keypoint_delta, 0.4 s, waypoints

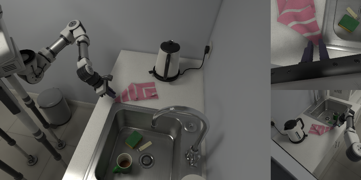R -130 803 684, 54 84 7, 12 0 -99, 16. Camera 1773, 0 74 67, 100 0 0

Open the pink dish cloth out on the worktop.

R634462519470516500471516490
